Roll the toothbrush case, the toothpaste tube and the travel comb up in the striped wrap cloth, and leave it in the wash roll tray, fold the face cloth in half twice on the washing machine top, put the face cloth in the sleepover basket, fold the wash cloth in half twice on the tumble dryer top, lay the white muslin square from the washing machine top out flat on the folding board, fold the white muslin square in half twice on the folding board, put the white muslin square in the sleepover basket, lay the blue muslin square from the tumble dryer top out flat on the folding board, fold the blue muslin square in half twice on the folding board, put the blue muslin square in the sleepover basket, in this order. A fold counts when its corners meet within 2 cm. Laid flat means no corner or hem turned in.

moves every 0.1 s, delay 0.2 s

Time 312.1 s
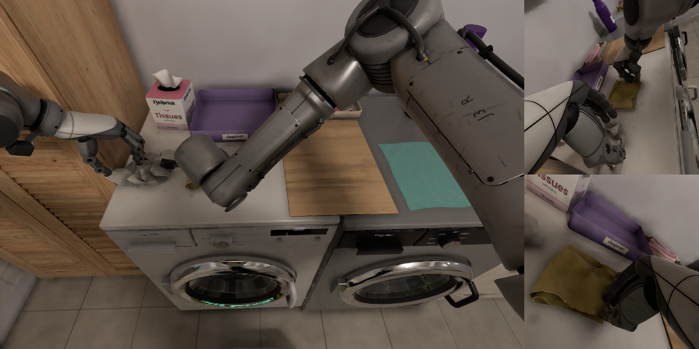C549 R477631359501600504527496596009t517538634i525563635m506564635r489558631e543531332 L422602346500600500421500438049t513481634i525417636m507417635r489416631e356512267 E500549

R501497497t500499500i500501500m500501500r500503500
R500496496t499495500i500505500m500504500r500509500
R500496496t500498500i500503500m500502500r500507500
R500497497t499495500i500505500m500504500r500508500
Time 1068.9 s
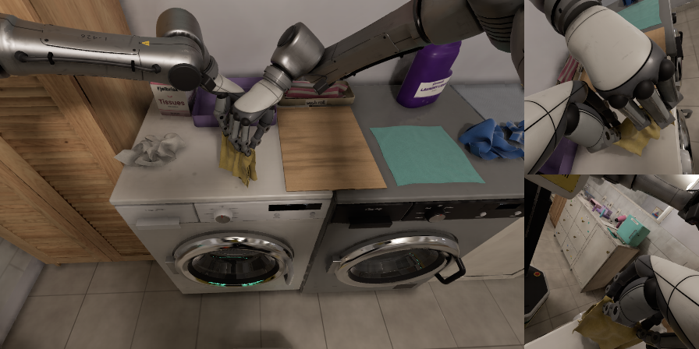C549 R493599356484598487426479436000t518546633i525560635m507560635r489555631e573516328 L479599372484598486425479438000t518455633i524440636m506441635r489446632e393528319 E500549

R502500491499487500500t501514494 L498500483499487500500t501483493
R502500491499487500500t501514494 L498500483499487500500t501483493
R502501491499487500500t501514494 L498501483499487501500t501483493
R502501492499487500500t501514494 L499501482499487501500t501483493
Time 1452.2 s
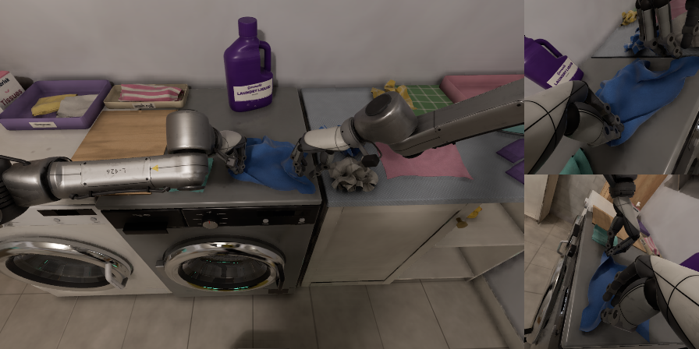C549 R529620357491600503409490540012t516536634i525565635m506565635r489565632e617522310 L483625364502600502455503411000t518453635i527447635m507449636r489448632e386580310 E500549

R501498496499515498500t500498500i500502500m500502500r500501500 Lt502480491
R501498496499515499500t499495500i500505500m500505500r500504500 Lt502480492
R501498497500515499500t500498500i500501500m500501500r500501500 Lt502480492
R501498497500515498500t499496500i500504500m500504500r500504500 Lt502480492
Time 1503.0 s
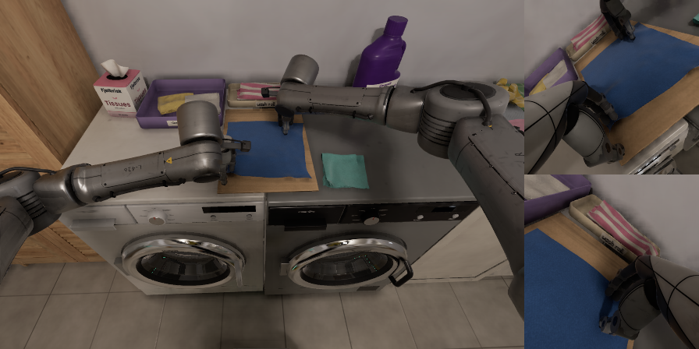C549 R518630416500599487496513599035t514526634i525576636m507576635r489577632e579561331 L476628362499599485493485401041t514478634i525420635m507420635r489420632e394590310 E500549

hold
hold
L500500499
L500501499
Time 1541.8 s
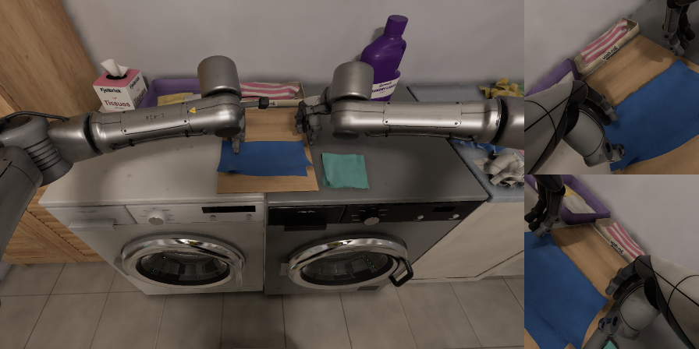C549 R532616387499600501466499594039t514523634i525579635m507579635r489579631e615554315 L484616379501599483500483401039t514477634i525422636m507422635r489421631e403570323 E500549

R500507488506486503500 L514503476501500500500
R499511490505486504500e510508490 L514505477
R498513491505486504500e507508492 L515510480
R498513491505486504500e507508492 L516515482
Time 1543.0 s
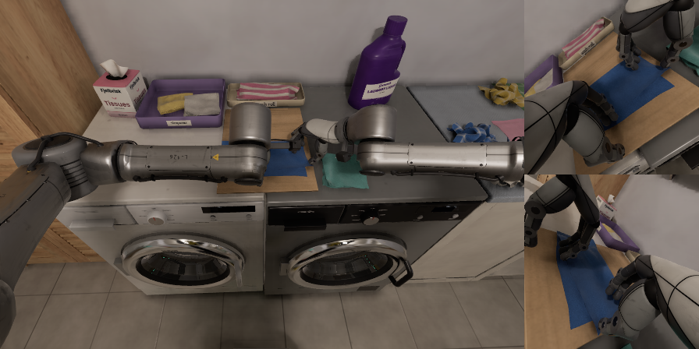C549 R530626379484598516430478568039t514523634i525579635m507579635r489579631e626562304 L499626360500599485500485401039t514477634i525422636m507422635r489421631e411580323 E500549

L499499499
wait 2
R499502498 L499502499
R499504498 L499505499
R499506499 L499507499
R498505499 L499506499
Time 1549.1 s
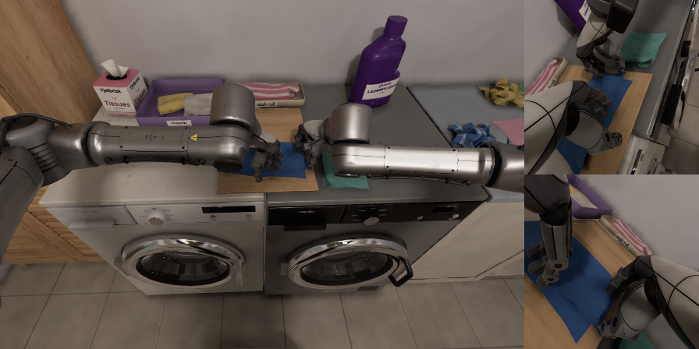C549 R531627378498600507471493596044t514521635i525581636m507580635r489581631e619570309 L500620354488598484444480419046t519448632i527380630m507391638r487398632e403570323 E500549

Lt501496497i500493493m499489490r498489491
Lt500501501i501499499m500502502r499496497
Lt499504501i502511510m500553522r501527516
Lt499509499i503521517m501605500r505586514
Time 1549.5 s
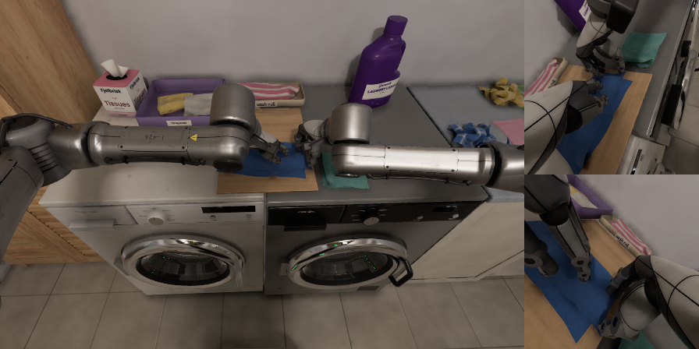C549 R531627378498600507471493596044t514521635i525581636m507580635r489581631e619570309 L500620354488598484444480419037t530398604i528349609m505340616r481349611e403571323 E500549

Lt498513498i502525517m501602454r508607470
Lt498512498m500558437r506574439
Lt499506498m500514460r503524443
Lt499504501i500507504m500501488
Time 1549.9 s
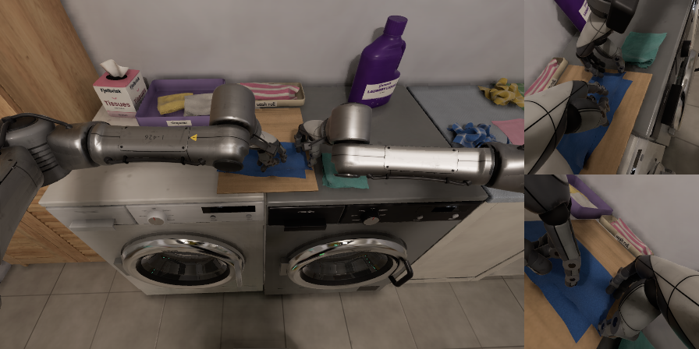C549 R531627378498600507471493596044t514521635i525581636m507580635r489581631e619570309 L500620354488598484444480419000t528406603i531368624m506444614r486435620e403571323 E500549

Lt500502500
L500500499m500500497
R500501499 L500505498
R500503499 L499510498t500501500
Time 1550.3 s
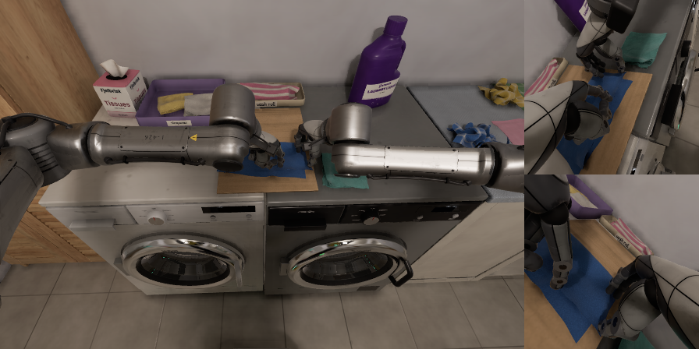C549 R531627378498600507471493596044t514521635i525581636m507580635r489581631e619570309 L500620354488598484444480419000t527414602i531380631m505457575r489459564e403571323 E500549

R500505499 L499512498m501500497
R501505499e499500501 L499513498
R501504498 L499513497
R501503498 L499512497
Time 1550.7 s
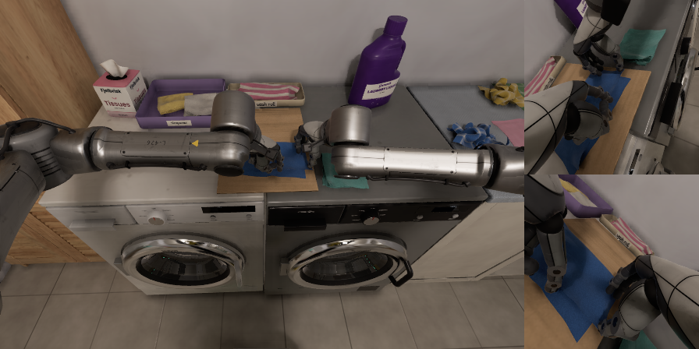C549 R531628378498600507471493596044t514521635i525581636m507580635r489581631e618571308 L500623354488598483444480419000t527414601i531381631m505457574r489459563e403573323 E500549

L499507498m500500497
hold
hold
hold
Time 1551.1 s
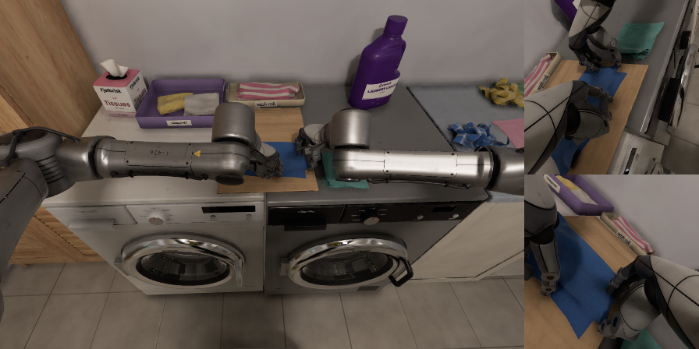C549 R532630378498600507471493596044t514521635i525581636m507580635r489581631e619571308 L499628353488598483444480419000t527414601i531381631m506457573r489459563e403576322 E500549

Lm500500497
L500500499
L500501499
hold
L499501499
L499501499
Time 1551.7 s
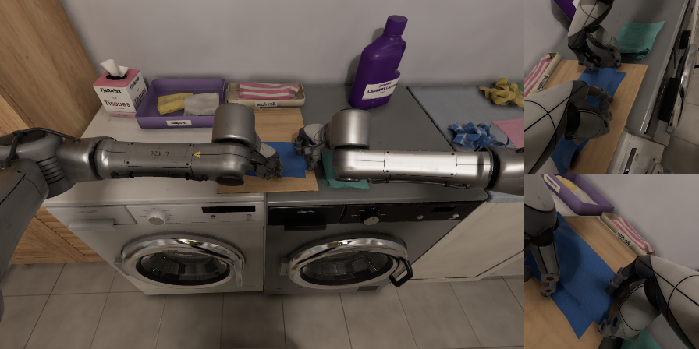C549 R532630378498600507471493596044t514521635i525581636m507580635r489581631e619571308 L499629353488598484444480419000t527415602i531381631m505456570r489459563e403576321 E500549

L499501499
L500501499
L500502499
hold
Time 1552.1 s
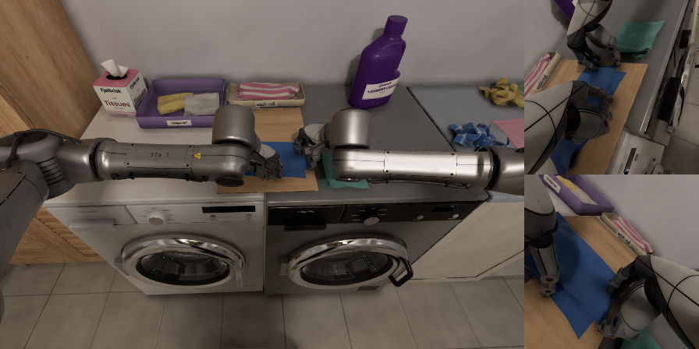C549 R532630378498600507471493596044t514521635i525581636m507580635r489581631e619571308 L499629353489598484444480419000t527415602i531381631m505456570r489459563e403577321 E500549

L499499499
Li500500499
hold
hold
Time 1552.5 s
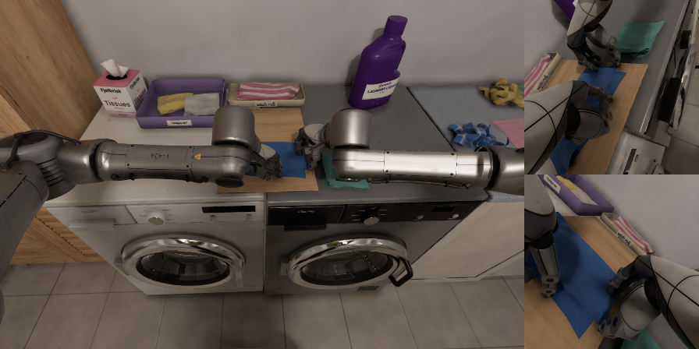C549 R532630378498600507471493596044t514521635i525581636m507580635r489581631e619571308 L499629353489598484444481419000t527415602i531381631m505456570r489459563e403577321 E500549

hold
Li500500501
hold
R500501499
R500503499
R499504499
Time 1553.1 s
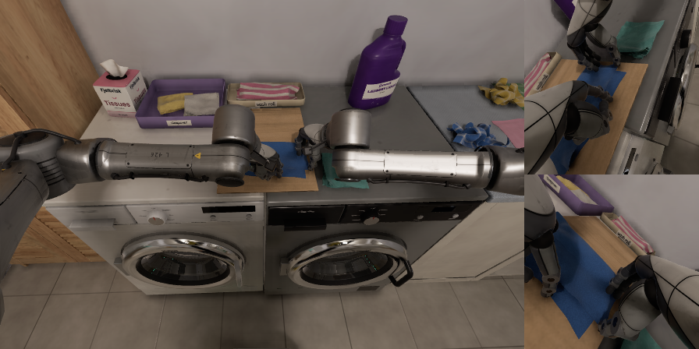C549 R532630378498600507471493596044t514521635i525581636m507580635r489581631e619571308 L499629353488598484444480419000t527415602i531381631m505456570r489459563e403577321 E500549

R499504499
hold
hold
R499503499
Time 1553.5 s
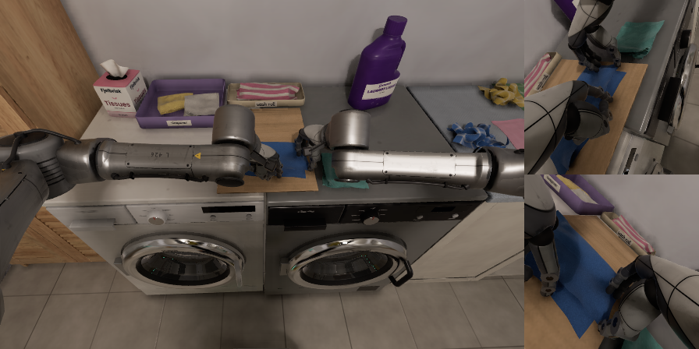C549 R532630378498600507471493595044t514521634i525581636m507580635r489581631e619572308 L499629353488598484444480419000t527415602i531381631m505456570r489459563e403577322 E500549

hold
R499502499t500500499
hold
hold
Rt500501500 Li500500499
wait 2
Rt500501501 L499498500
L499496500i500500501
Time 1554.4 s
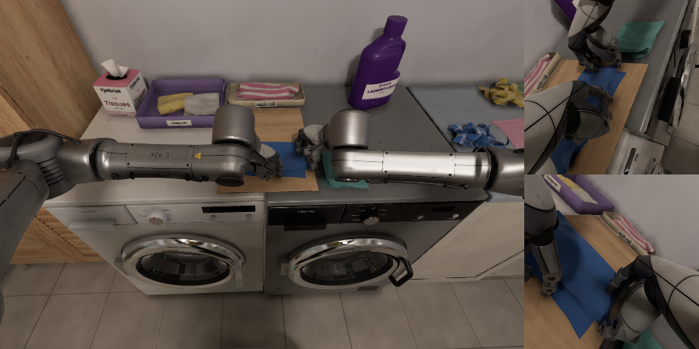C549 R532631378498600506471493595044t514520633i525581636m507580635r489581631e618572308 L499629353488598484444480419000t527415602i531381630m505456570r489459563e403577321 E500549

L500496502
R500502499t500501500 L500498504
Rt500501500 L500501503
L500502500
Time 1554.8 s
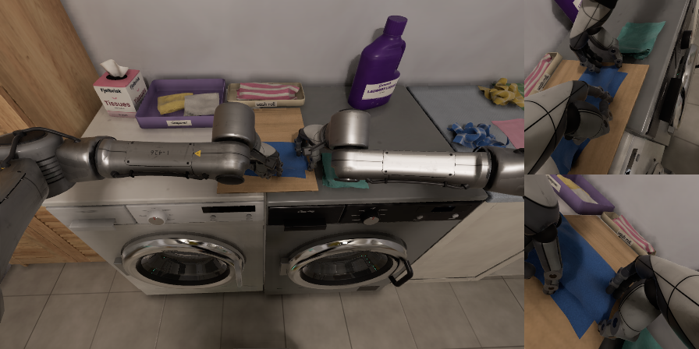C549 R532630378498600506471493595044t514521634i525581636m507580635r489581631e618572309 L499628354488598484444480419000t527415602i531381631m505456570r489459563e403576322 E500549

L499502499
L499502499
hold
Rt500501500
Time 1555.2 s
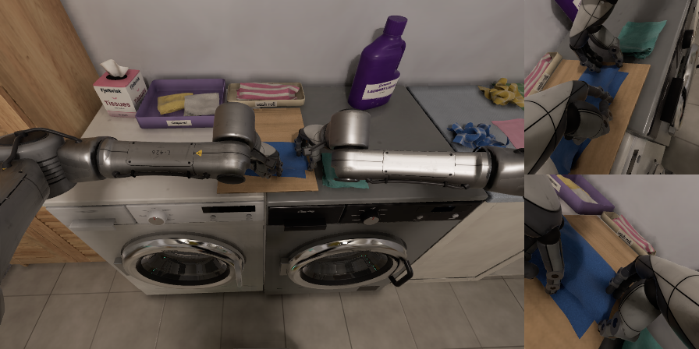C549 R532630378498600506471493596044t514521634i525581636m507580635r489581631e619572308 L499629355488598484444480419000t527415602i531381631m505456570r489459563e404577322 E500549

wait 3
R500502499500500500500 Li499501499
R499502500498500499500
Rt500501500
R500502499499500500500
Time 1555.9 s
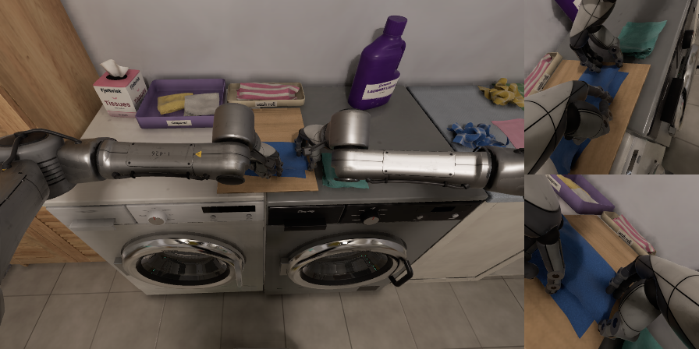C549 R532631378498600506471494596043t514521634i525581636m507580635r489581631e618572309 L499629355489598484444480419000t527415602i531381631m505456570r489459563e403577322 E500549

Li500501501
R500502499
Li500501501
hold
Li500501501
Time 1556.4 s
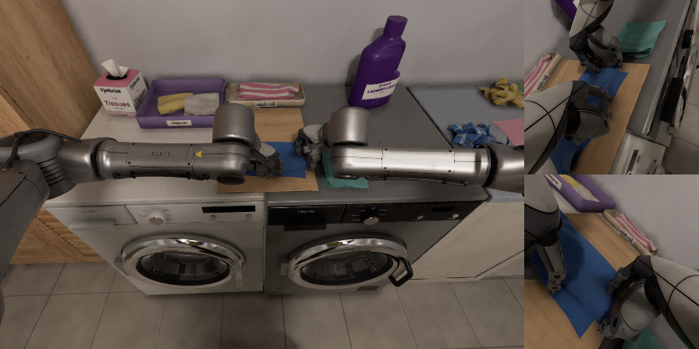C549 R532631378498600504471496596043t514522634i525581636m507580635r489581631e618571309 L499629355489598484444480419000t527415602i531381631m505456570r489459563e403577322 E500549

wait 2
Rt500502500i500498500m500499500r500497500
R499503500t500506499i500496499m500498499r500494500
R499503501t501513498i500493499m500496499
R499502502t502520496i499490498m499495499
R499502502t501518496i499491498m499495499r500498500
R499501501501500500500t500512497i499493499m500495499r500496500
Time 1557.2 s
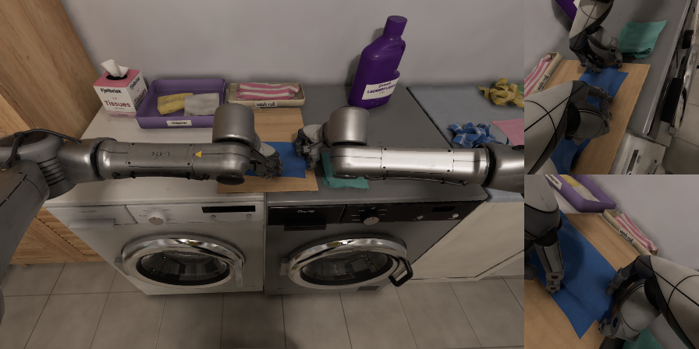C549 R531631379498600503471496596036t514525633i525576635m507578635r489576631e618571310 L499629355489598484444481419000t527415602i531381631m505456570r489459563e403577322 E500549

R499501501501500500500t499506499i500495500m500495500r500495500
Rt499502500r500496500
R499502501t499502500i500497500m500497500r500496500
Rt499499501m500497500r500496500
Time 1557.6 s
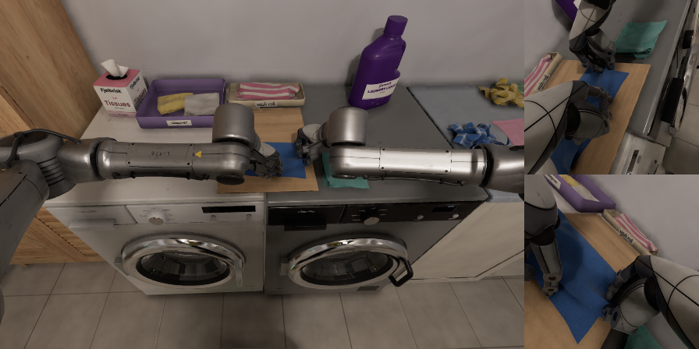C549 R531631380498600504471495596010t518543630i524567633m506572634r489571631e617571310 L499629355489598484444481419000t527415602i531382631m505456570r489459563e403577321 E500549

R500502500500500500500t498497502i500501501m500499501
R500503500t498495502r500497500
Rt498494502i501502501
R500503499r500498500
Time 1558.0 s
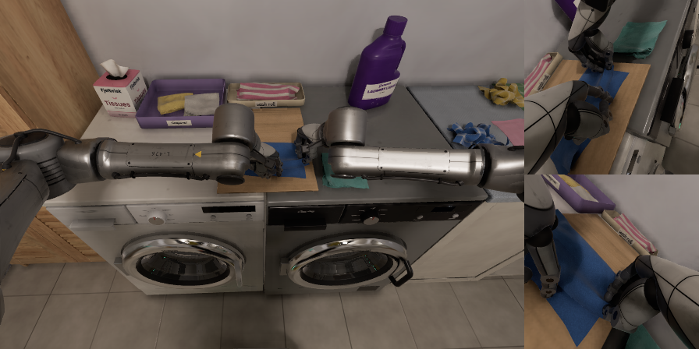C549 R531631380498600505471495596008t518543631i524565634m506568634r489566631e617572310 L499629355489598484444481419000t527415602i531381631m505456570r489459563e403577322 E500549

Rt498493502i501503501
Rt498493502m500501501
Rt498492502
Ri500503501
hold
Li500500499
hold
R500503499500500500500r500501500
Rt499493503r500503500
R500502499501500500500t499495502r500502500 Li500501501
Rt499501500i500498500m500499500r500499500
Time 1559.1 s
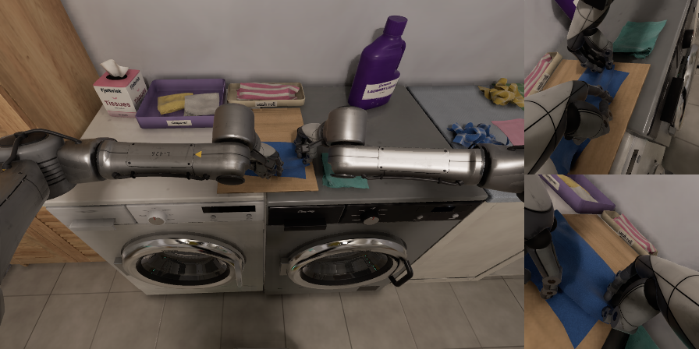C549 R531631381498600505471494596011t517540632i524566634m506568635r489564631e617572310 L499629355489598484444480419000t527415602i531381630m505456570r489459563e404577322 E500549

Rt500509497i499492498m500496499r500497500
R500503499501500500500t501513495i499490497m500495498
Rt500511496m500495498r500498500 Li499501501
R500501499t500508497i500495498m500497499
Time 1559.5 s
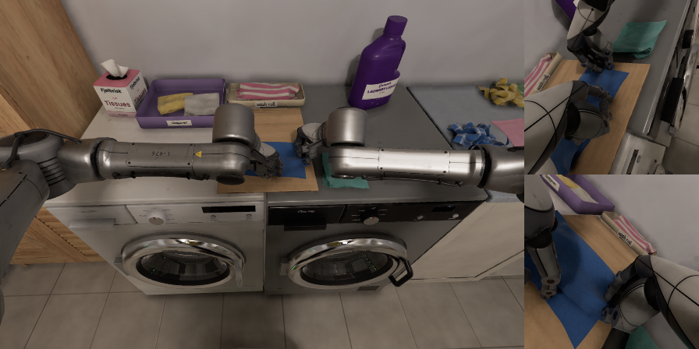C549 R531631381498600506471494595008t517542632i524565634m506567635r489565631e617572310 L499629355489598484444480419000t527415602i531381631m505456570r489459563e404577322 E500549

Rt500508498r500499500
Rt500508497i499494498m500499500r500499500
R500502499t500508497m500498500r500499500
Rt500508497i499493498r500499500
